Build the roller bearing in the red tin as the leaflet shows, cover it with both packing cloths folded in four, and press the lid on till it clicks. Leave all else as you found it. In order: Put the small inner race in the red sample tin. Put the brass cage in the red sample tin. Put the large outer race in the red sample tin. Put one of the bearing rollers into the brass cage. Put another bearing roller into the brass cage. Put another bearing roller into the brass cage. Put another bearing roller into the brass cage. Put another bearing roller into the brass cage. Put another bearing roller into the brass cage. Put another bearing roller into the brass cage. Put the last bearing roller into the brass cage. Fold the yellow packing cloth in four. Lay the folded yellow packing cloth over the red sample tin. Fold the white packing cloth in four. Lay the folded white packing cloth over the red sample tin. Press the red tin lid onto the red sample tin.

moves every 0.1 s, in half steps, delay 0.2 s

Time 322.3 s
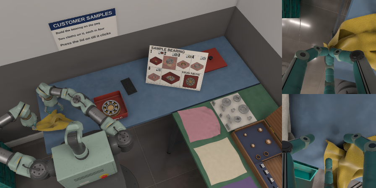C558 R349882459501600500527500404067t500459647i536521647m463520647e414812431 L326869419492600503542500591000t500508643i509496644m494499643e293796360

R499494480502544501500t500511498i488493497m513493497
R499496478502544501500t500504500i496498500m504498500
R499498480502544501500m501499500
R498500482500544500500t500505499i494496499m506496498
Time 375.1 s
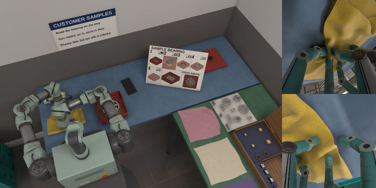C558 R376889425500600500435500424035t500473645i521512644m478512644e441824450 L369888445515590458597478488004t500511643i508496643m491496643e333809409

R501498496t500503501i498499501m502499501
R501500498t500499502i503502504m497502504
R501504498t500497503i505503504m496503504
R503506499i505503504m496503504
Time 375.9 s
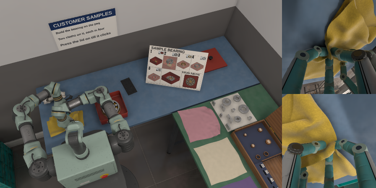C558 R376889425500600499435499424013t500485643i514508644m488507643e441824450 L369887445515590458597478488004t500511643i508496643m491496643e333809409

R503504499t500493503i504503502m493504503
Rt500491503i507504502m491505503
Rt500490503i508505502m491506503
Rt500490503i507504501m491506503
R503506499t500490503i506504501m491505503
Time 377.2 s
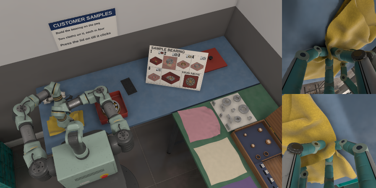C558 R376889425500600499435500424005t500487642i508504640m492504640e441824450 L369888445515590458597478488004t500511643i508496643m491496643e333809409

R503502499t500505499i494498498m507497498
R503504499t500504499i495498499m505498498
Rt500502500i498500500m503499500
Rt500500501i500501501m500500501
Rt500501501i498499500m503499500
hold
Rt500506498i491495496m509495495
Rt500511495i486492491m514491491
Rt500513494i484491490m516491489
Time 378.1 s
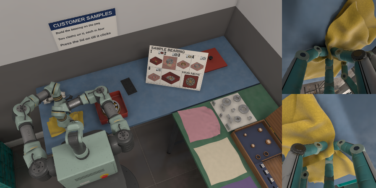C558 R376889425500600499435500424004t500489643i508505643m492505643e441824450 L369888445515590458597478488004t500511643i508496643m491496643e333809409

Rm516491489
R501504496i484491489
hold
hold
Rm517490489
hold
Rt500513493
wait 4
R501496496 L501490498502500501500
R501486496502500501500 L501482498
R501474496506498502500 L501472498504500501500
R501464496508498503500 L501466496504500501500
R501454496509498503500 L503458497506500502500
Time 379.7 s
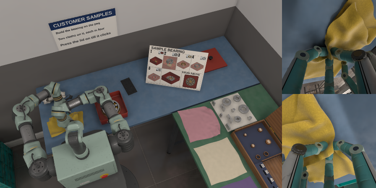C558 R376889425500600499435500424004t500489644i509505643m492505643e441824450 L369887445515590459597478488004t500511644i508496643m491496643e332809409

R503448497509500503500 L503452497506500502500
R503442497509500503500 L503448497507500505500
R503440497509500503500 L501444496507500505500
R503436497508500503500 L503438497508500503500
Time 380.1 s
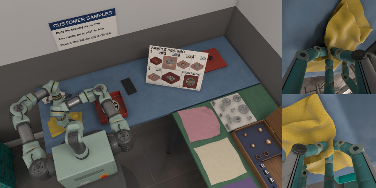C558 R376882424498600504436502423004t500489644i508504643m492505643e441819451 L369881445514591461597479487004t500511644i508496643m491496643e330804408

R506432496509500503500 L505432498508500503500
R506430496509500503500 L507430498508500503500
R508430495509500503500 L508428496508500503500
R511430493509500503500 L508428496508500503500
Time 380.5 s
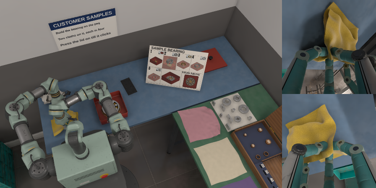C558 R376872424496600509436505423004t500489644i508504643m492505643e441811451 L369871445513593465597482487004t500511644i508496643m491496643e329797406

R513430494509498503500 L510430495508498503500
R515432495508494503500 L512432496506496502500
R517434495504492501500 L515434495506492502500
R523438496504490501500 L517436495504490501500
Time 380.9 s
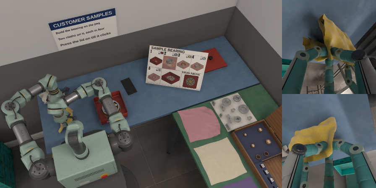C558 R378859424494599515436508423004t500489644i508504643m492505643e441800451 L370858445511595470598484486004t500511644i508496643m492496643e328787403

R527440497502488501500 L518440496504488501500
R530444498502488501500 L521444495502488501500
R530448498502488501500 L523450496502488501500
R529454498502492501500 L521454495501490503500
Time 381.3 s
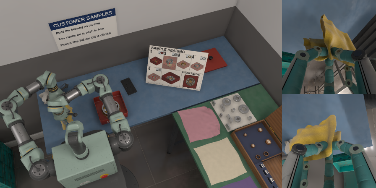C558 R381849424492598517441509420004t500489644i508504643m492505643e445792451 L373848444512596473599485491004t500511644i508496643m492496643e328781401

R529460498502492501500 L519460494501492503500
R525466496502494501500 L517466494502494501500
R522472498502494501500 L515472495502494501500
R514482497 L510482495
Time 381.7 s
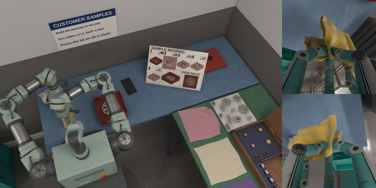C558 R386842424491598517445509417004t500489644i508504643m492504643e450787452 L376841444512596474599486497004t500511644i508496643m492496643e329777400

L505490498
R503494497
hold
hold
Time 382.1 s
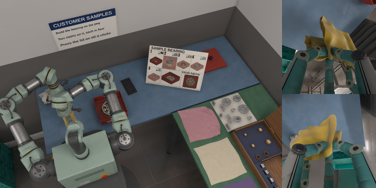C558 R388839424490598518447510416004t500489644i508504643m492504643e451786452 L377838443513596475599487499004t500511644i508496643m492496643e329776400

hold
hold
hold
hold
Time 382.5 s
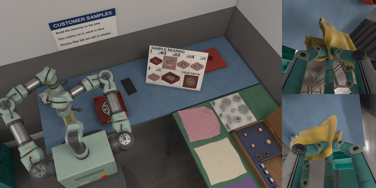C558 R388839424490598518447510416004t500489644i508504643m492504643e451786452 L377838443513596475599487499004t500511644i508496643m492496643e329776400

hold
hold
hold
hold
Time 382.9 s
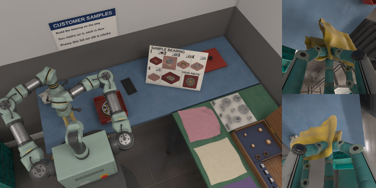C558 R388839424490598518447510416004t500489644i508504643m492504643e451786452 L377838443513596475599487499004t500511644i508496643m492496643e329776400

R511498498500496500500 L508498496500496500500
R522496499499490502500 L512496496497490501500
R532496501497486501500 L521496495497486501500
R535496502497482503500 L525496495497482503500
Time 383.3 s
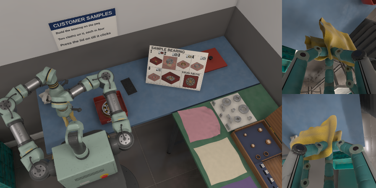C558 R388839424490598518447510416004t500489644i508504643m492504643e451786452 L378838443513596475599487499004t500511644i508496643m492496643e329776400

R541496505497480503500 L530498494497480503500
R545496504496478505500 L531498492495478502500
R551496506496476505500 L533498491495476502500
R554496505496474505500i484491489 L536498488494474504500
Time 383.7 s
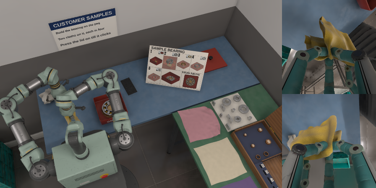C558 R393839424487598515455508411004t500489644i508504643m492504643e458787454 L381838443514596475599488509004t500511644i508496643m492496643e331777401

R559496507494472504500 L541498487494472504500
R562496506494470504500 L545498487494470504500
R566496507494468504500 L548496486492468504500
R566498505494466504500 L551496485492466504500
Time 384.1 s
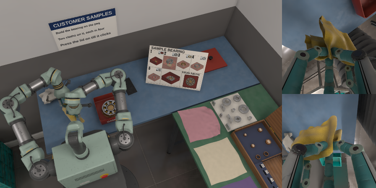C558 R403839426482598510471504405004t500489644i508504643m492504643e473790458 L388838441516595474596491526004t500511644i508496643m492496643e333778403

R570498507494466504500 L553496483492464504500
R572496507493464506500 L555498484492464504500
R574496508493464506500 L558498483492464504500
R574498506492462505500 L558498481492462504500
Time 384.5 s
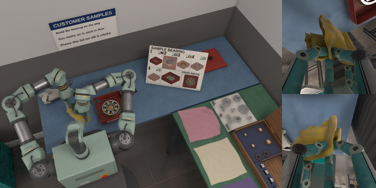C558 R412839427479598503487500401004t500489644i508505643m492504643e485792458 L395838439519594473591494542004t500511644i508496643m492496643e335778405

R574500506492462505500 L562498482492462504500
R576500507492462504500 L563498481492462504500
R576498507492462504500 L567498480493462502500
R578498508493464502500 L570498477494462500500
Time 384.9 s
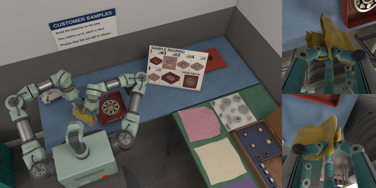C558 R425839428475597494509496400004t500489644i508505643m492504643e502796456 L405838437522594473580498561004t500511644i508496643m492496643e338780407

R581500506494464500500 L576498475492462497500
R583500505494464500500 L578500473492464497500
R583502505494464500500 L581502472492464497500
R581504505494464500500 L579504472492464497500
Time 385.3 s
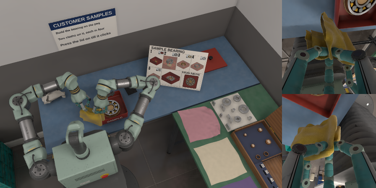C558 R438839430476596485530492405004t500489644i508505643m492504643e519799451 L417838434527593475565502576004t500511644i508496643m492496643e342781410

R578506503494464500500 L578506473492464497500
R573506504494466500500 L574506474492464497500
R564506505494466500500 L568508478494466498500
R558506504494468500500 L561508480494468498500
